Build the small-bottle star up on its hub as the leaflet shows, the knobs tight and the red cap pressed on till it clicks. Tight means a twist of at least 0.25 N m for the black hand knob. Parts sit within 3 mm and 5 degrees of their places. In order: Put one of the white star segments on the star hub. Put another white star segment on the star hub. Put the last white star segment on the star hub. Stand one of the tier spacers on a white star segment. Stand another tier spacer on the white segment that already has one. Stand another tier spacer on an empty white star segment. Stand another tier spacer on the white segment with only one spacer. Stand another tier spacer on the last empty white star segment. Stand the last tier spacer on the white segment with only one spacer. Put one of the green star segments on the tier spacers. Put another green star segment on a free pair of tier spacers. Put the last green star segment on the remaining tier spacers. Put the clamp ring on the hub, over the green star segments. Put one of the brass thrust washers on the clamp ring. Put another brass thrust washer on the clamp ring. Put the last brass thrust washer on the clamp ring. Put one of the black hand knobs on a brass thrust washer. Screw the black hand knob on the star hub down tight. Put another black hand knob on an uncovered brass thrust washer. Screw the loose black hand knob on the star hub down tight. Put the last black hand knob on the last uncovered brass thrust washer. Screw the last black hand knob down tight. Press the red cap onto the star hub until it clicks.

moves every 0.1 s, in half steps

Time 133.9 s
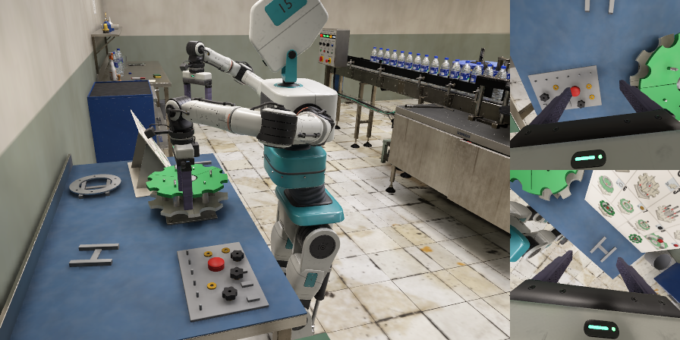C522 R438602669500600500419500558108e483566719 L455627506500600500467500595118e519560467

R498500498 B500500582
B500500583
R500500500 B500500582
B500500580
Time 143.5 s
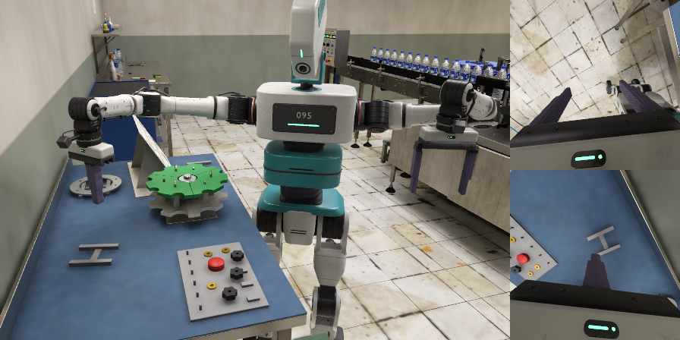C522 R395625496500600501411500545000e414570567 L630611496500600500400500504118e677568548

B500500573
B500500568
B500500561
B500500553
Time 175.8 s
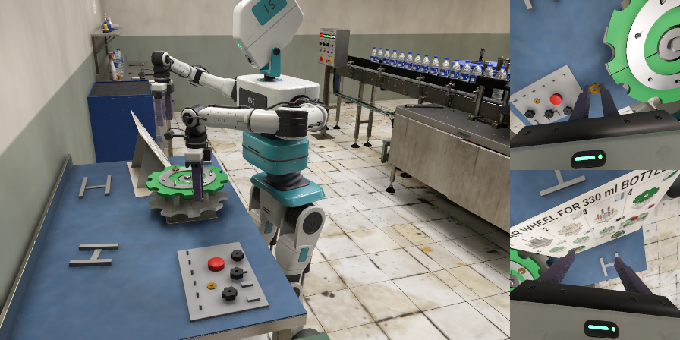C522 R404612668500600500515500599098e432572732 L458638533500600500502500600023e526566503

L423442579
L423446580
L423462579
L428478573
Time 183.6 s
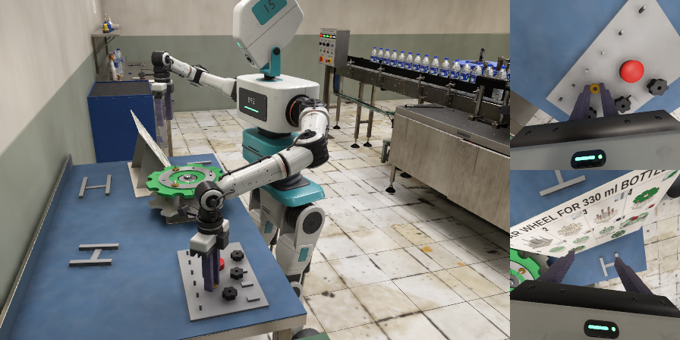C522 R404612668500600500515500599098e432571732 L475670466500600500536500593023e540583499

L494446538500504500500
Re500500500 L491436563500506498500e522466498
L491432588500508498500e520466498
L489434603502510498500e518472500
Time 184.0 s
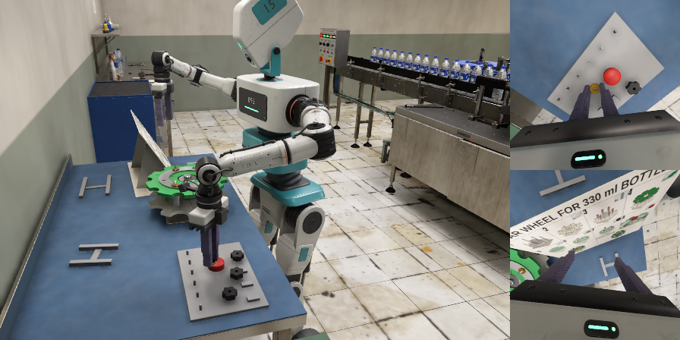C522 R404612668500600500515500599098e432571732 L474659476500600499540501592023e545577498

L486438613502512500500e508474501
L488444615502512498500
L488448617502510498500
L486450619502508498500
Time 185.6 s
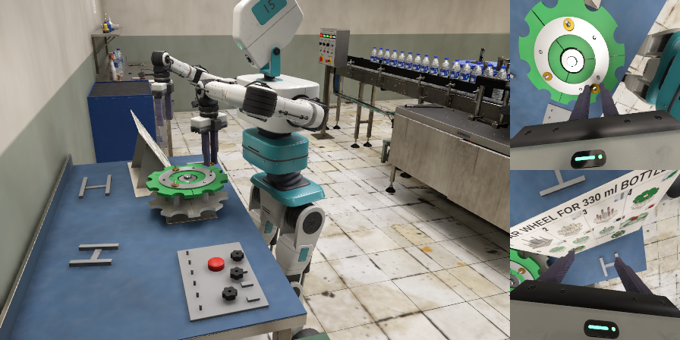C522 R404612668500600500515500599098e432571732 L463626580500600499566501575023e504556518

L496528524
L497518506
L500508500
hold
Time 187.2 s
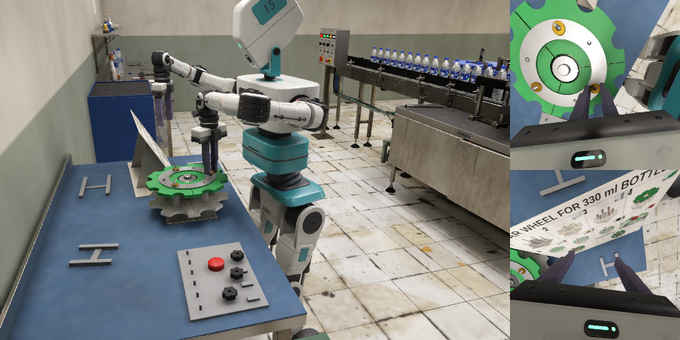C522 R404612668500600500515500599098e432572732 L462636583500600500566500575023e501561519

L500512500
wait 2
L500500500
hold
L500500500500500500515
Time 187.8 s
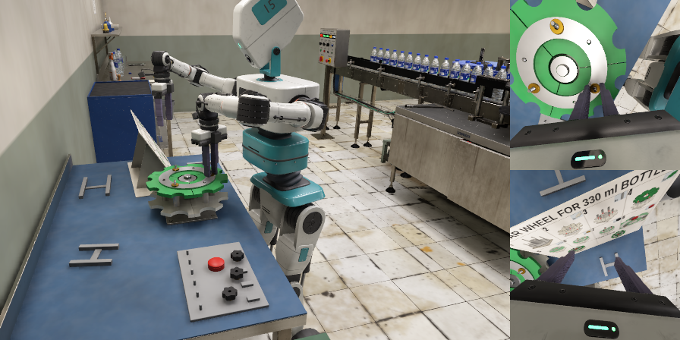C522 R404612668500600500515500599098e432572732 L462638582500600500566500575023e501562519

L500500500500500500513
hold
hold
L500498500
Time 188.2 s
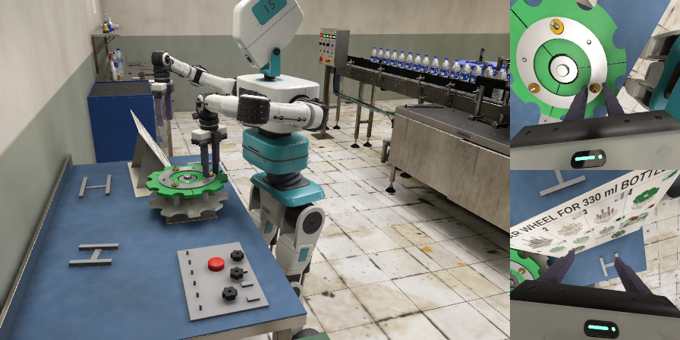C522 R404612668500600500515500599098e432572732 L462638582500600500566500575036e501562519

L500484498
L503466490500498500516
L512454465500490500500
L523454436500482500500e560476464
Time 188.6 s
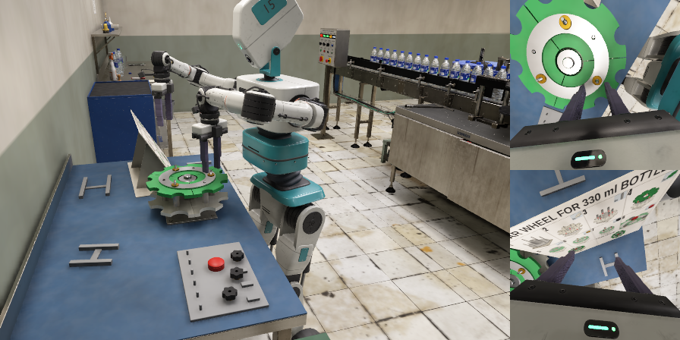C522 R404612668500600500515500599098e432572732 L464630577500600501562500578052e505559517

L532472407500474500500
L540494388498470498500
L540514382500470498500
L540526382500472500500
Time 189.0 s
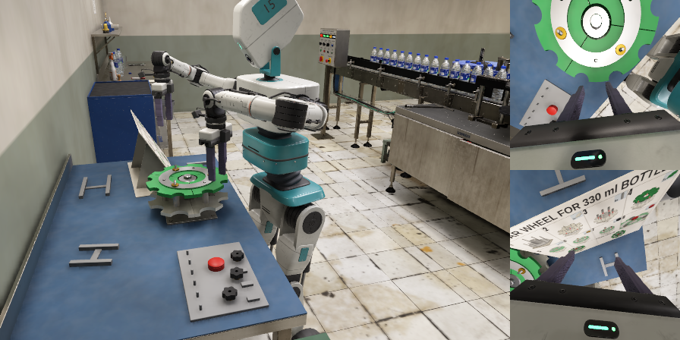C522 R404612668500600500515500599098e432571732 L472630553500600501544499590052e525561505

L540534384498474500500e602528468
L540540386498476498500e593528479
L538546387498476498500e588534485
L538550387498474500500e581534492
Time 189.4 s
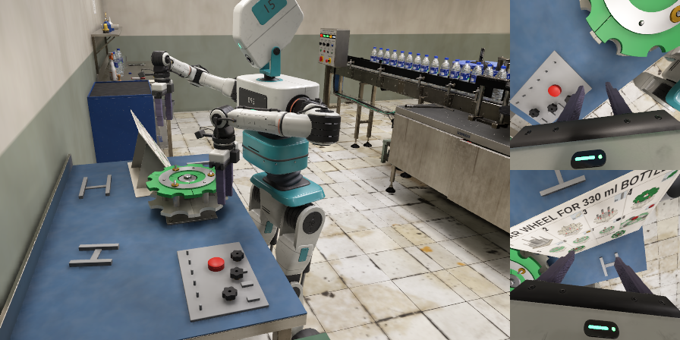C522 R404612668500600500515500599098e432572732 L481639528500600501526499596052e547568499

L536552389498474500500e573528497
L537556393498474500500e560524502
L535560399498472500500
L531560411498474500500
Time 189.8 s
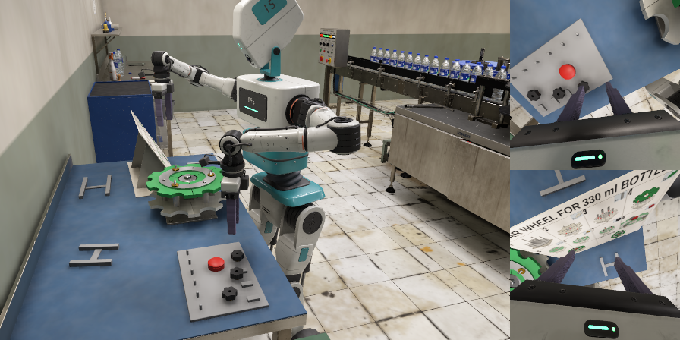C522 R404612668500600500515500599098e432571732 L487650508500600501509499600052e561574499

L523552434498484500500
L513542457498492500500
L504530478
L501518494
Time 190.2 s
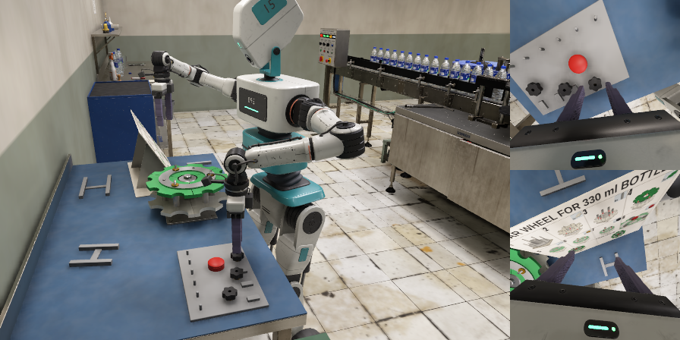C522 R404612668500600500515500599098e432571732 L491660498500600501500499600052e564577499

L500508500
hold
hold
hold
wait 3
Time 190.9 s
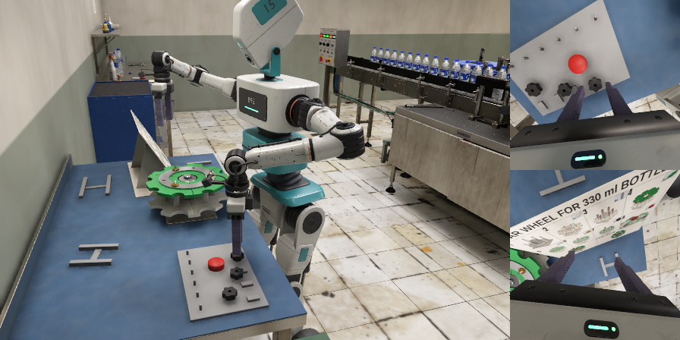C522 R404612668500600500515500599098e432571732 L491660498500600500500500600052e564577499

L498516500
L498530502
L500534502
L500530500
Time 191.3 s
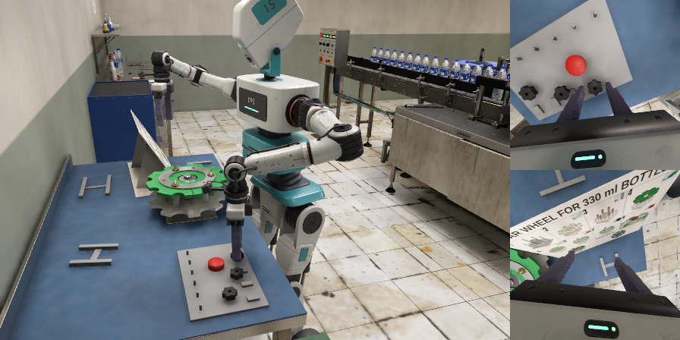C522 R404612668500600500515500599098e432571732 L491665498500600500500500600052e563579499

L500522500
L500512500500498502460
L500506500500498502460
L500502500500500500460
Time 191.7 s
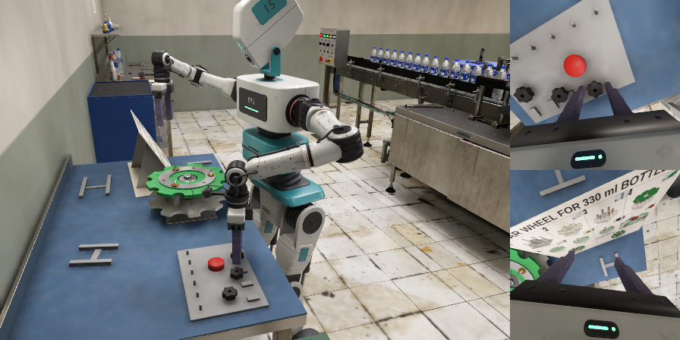C522 R404612668500600500515500599098e432571732 L491669498500600500499500600052e563580499

hold
L500500500500500500460
L500500500500500500490
L500500500500500500490
L500500500500500500490
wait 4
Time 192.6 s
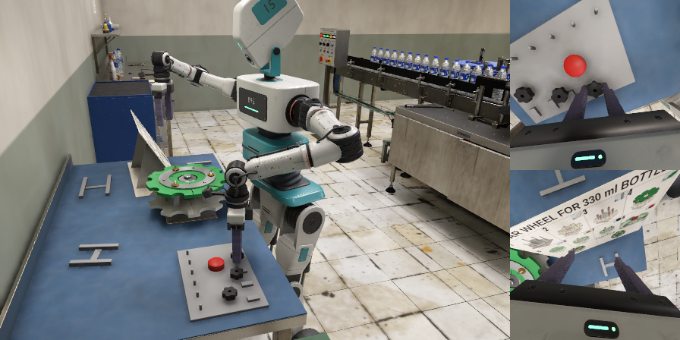C522 R404612668500600500515500599098e432571732 L491669498500600500500500600037e562580499

L498482504
L497464512500496500500
L489446531500482500500
L480434554500466500500e488480499
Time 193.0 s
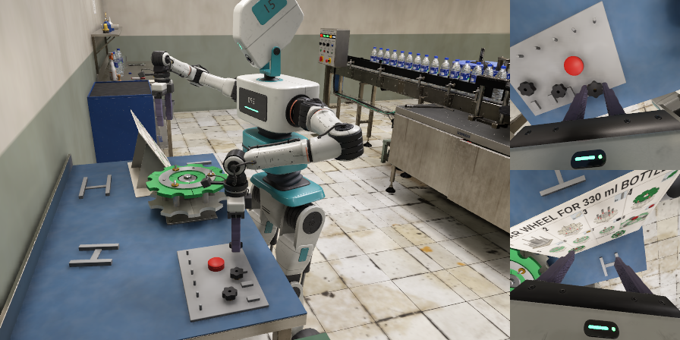C522 R404611668500600500515500599098e432571732 L489660502499600500490500600037e563578499

L472428579500450498500e468470497
L468430597502440498500
L465436607502438498500
L462442611502442500500
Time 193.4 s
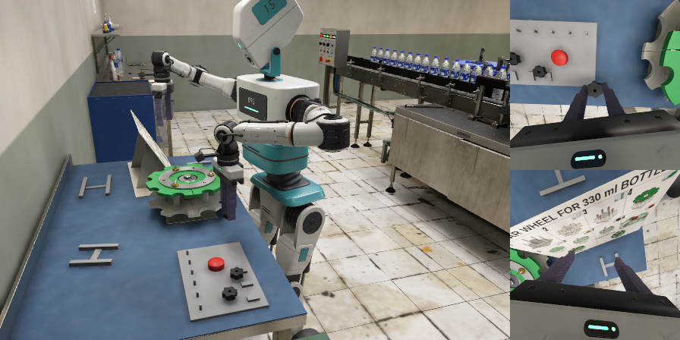C522 R404612668500600500515500599098e432571732 L482645524500600499449500586037e554572498

L462446611502444500500
L462448613502444500500e412460513
L460452614502444500500e403456522
L460454616502444500500e400454532
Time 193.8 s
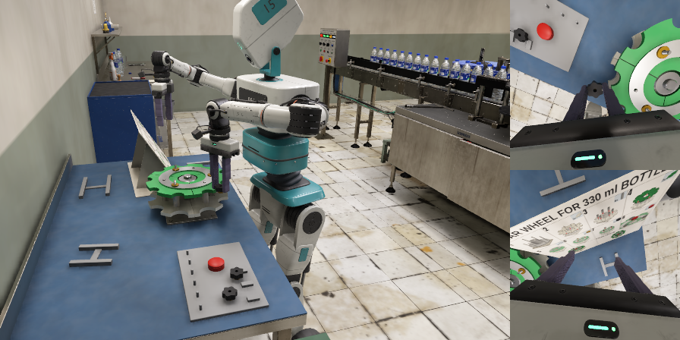C522 R404612668500600500515500599098e432571732 L474634548500600499419501558037e535564501

L460458618502440500500e399454542
L460462616502438500500e402454552
L463470609502436502500
L466478597502438502500
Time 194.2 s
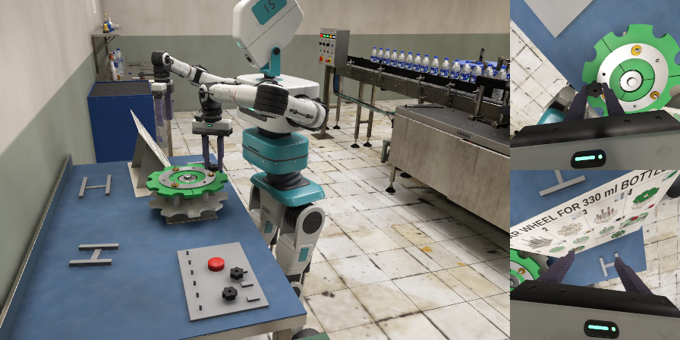C522 R404612668500600500515500599098e432571732 L466626573500600499401500516037e513554513

L472494576502456502500
L480506554502474500500
L489512527502488500500
L495514508
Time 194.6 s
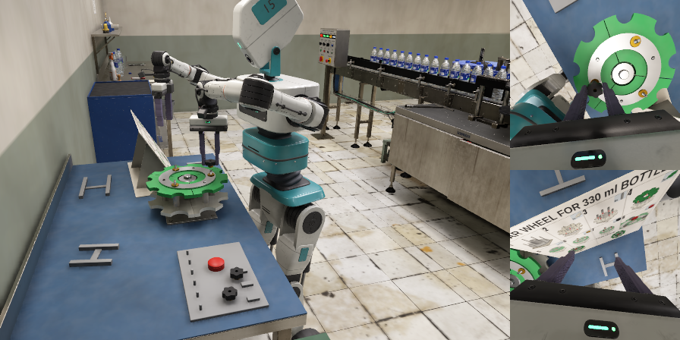C522 R404612668500600500514500599098e432571732 L462627583500600500400500498037e503551521

L500510500
hold
hold
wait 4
L500508500
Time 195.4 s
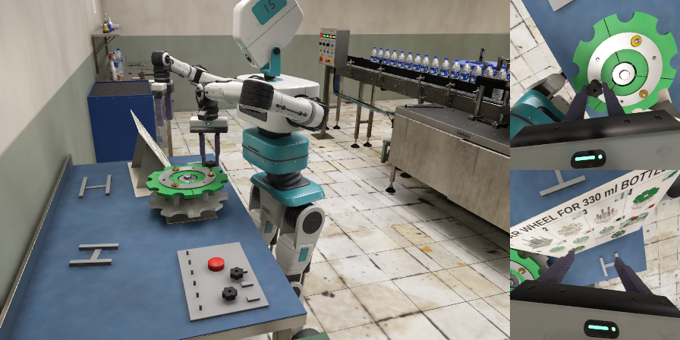C522 R404612668500600500515500599098e432571732 L462628583500600500400500498037e503552521

L500516500
L500520502
L500518502
L500516500
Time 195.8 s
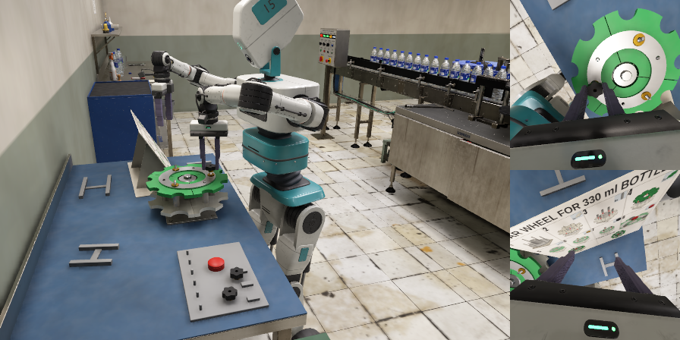C522 R404612668500600500515500599098e432571732 L462632583500600500400500498037e502554521

L500512500
L500506500
L500506500500498500500
hold
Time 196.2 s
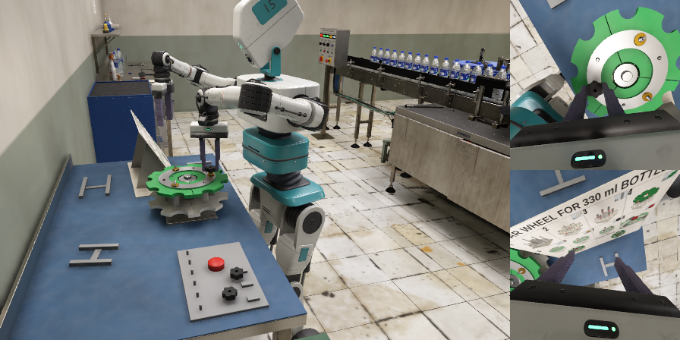C522 R404611668500600500515500599098e432571732 L462633583500600500400500498036e502554521

hold
L500504500500546500500e500504498
L500502500500592500500
L500502500500610500500
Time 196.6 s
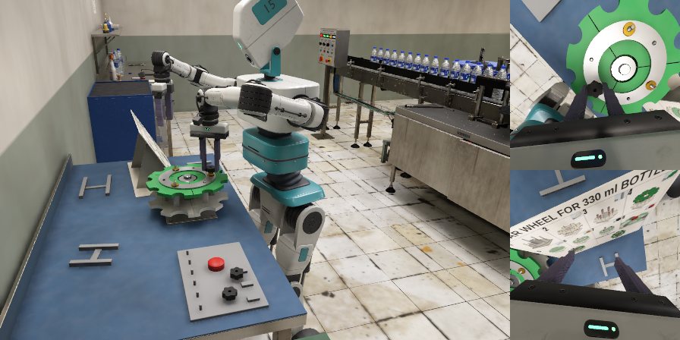C522 R404612668500600500515500599098e432571732 L462633583500600500405500530036e502556520

L500502500500612500500
L500500500500614500500e499518494
L500500500500614500500
L500500502500612500500
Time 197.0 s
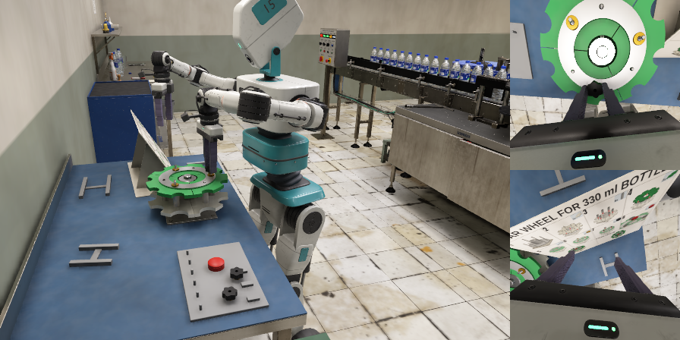C522 R404612668500600500515500599098e432571732 L462633583500600500460500591036e501560519

L500500502500612500500e496516498
L500500502500612500500
L500500502500612500500
L500500502500610500500e498514498
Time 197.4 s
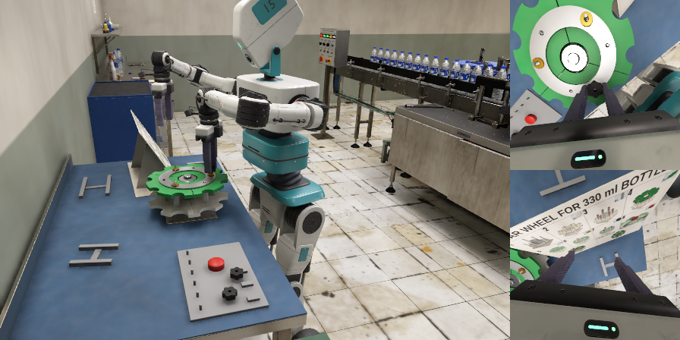C522 R404611668500600500514500599098e432571732 L462633583500600500531500595036e501564519

L500500502500610500500
L500500502500612500500
L500500502500612500500e498512498
L500500502500612500500
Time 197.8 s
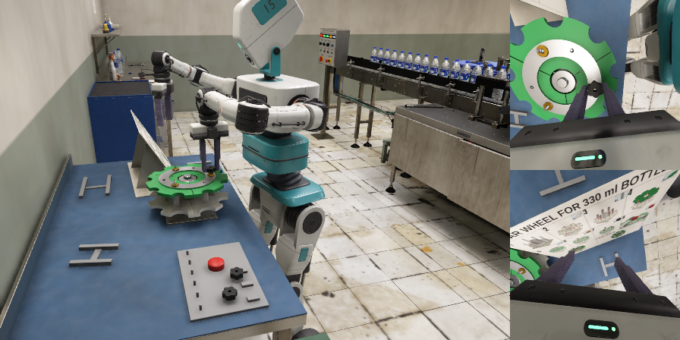C522 R404611668500600500515500599098e432571732 L462633583500600500595500531036e500567518

L500500502500612500500
L500500502500612500500
L500500502500612500500e498510500
L500500502500612500500
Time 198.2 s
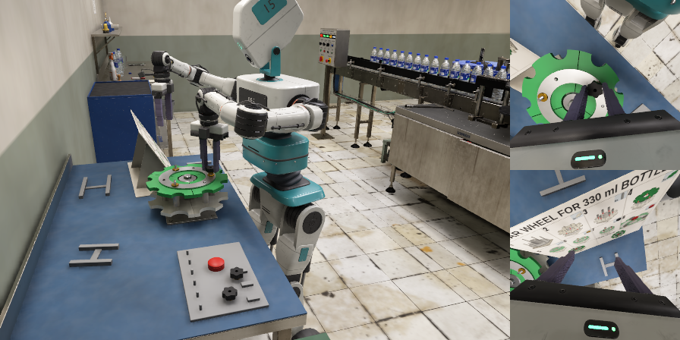C522 R404612668500600500514500599098e432571732 L462633583500600500586500450036e500570518

L500500502500612500500
L500500502500610500500e500508498
L500500502500610500500
L500500502500612500500
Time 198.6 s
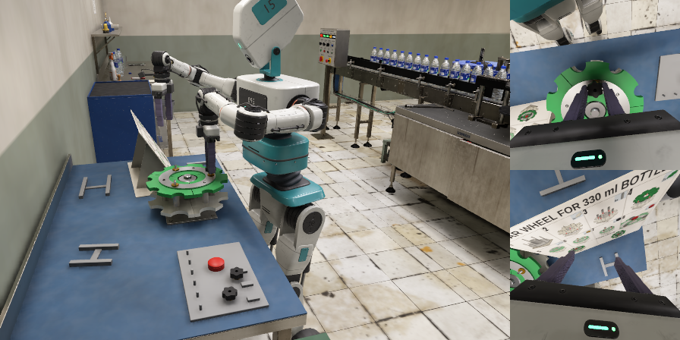C522 R404612668500600500515500599098e432572732 L462633583500600500521500402036e499572518

L500500502500612500500
L500500502500612500500e498506502
L500500502500604500514
L500500502500566500513
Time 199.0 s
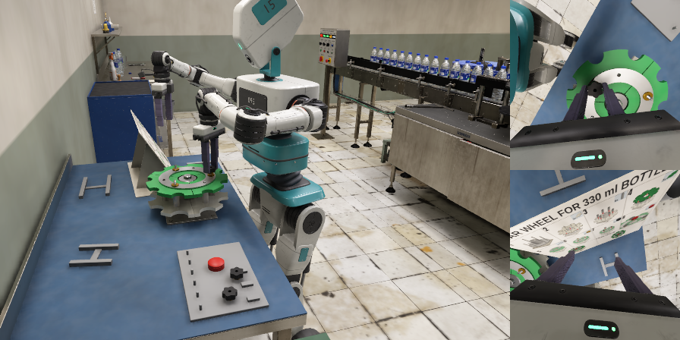C522 R404612668500600500515500599098e432572732 L462633583500600500450500413036e499574518

hold
hold
hold
hold
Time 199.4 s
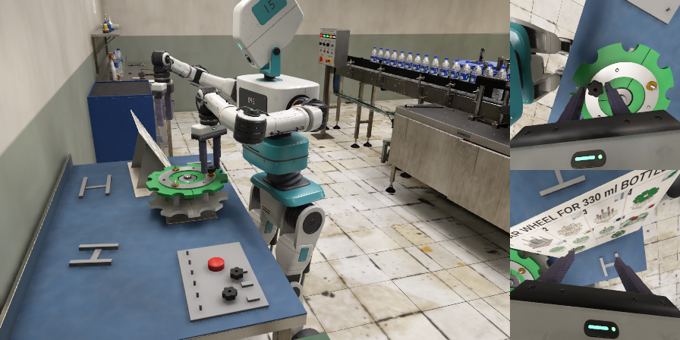C522 R404612668500600500515500599098e432572732 L462633583500600500434500424049e499575519

L500502498500492500500
L500500498500452500500
L500500500500408500500e502490498
L500500500500388500500
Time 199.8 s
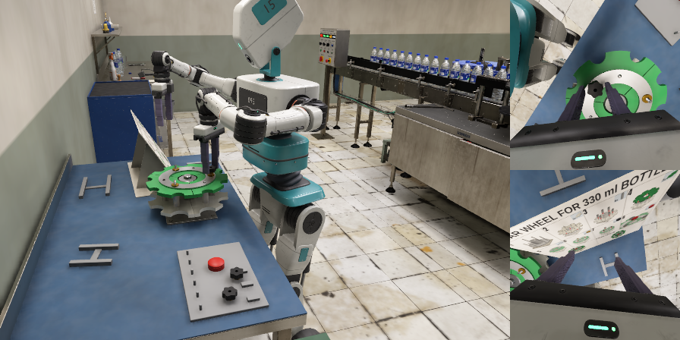C522 R404611668500600500515500599098e432571732 L462634583500600500465500406049e499574518

L500500500500384500500
L500500500500384500500e502488500
L500500500500384500500
L500500500500384500500
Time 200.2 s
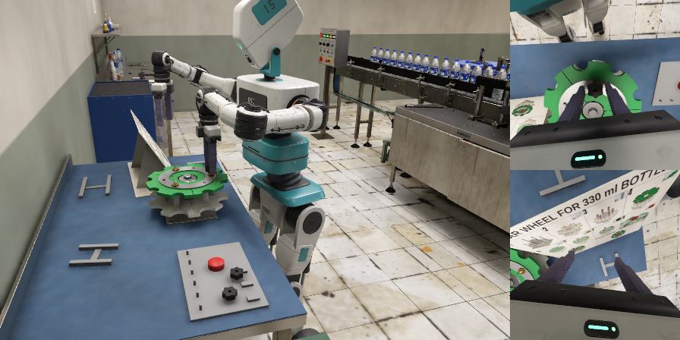C522 R404612668500600500515500599098e432572732 L462634583500600500549500413049e499571518

L500500500500384500500e502486500
L500500500500384500500
L500500500500384500500
L500500500500384500500
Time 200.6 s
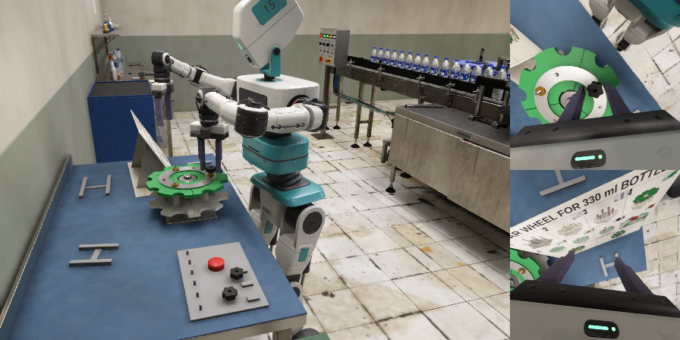C522 R404612668500600500515500599098e432572732 L462634583500600500598500482049e500569518

L500500500500384500500e504482498
L500500500500384500500
L500500500500384498500
L500500500500386498500
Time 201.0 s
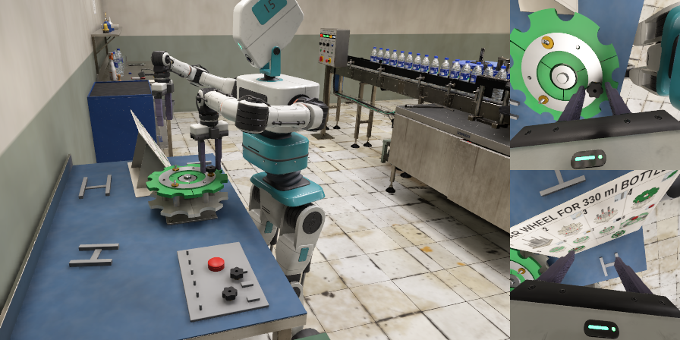C522 R404612668500600500515500599098e432571732 L462634583500600500577500564049e500566519

L500500500500386500500e504482500
L500500500500384500500
L500500500500384500500
L500500500500384500500e504480502
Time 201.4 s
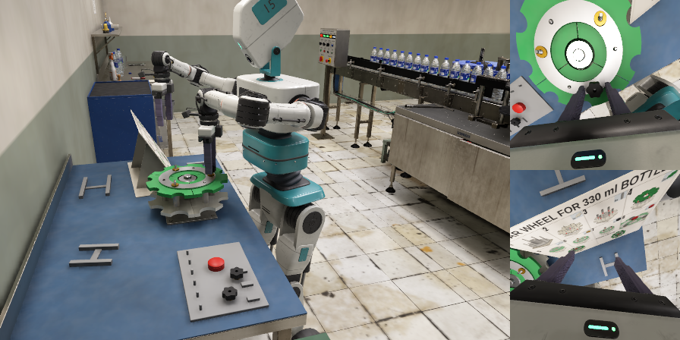C522 R404612668500600500515500599098e432571732 L462634583500600500501500600049e501563519

L500500500500384500500
L500500500500384500500
L500500500500384500500
L500500500500384500500e506478503
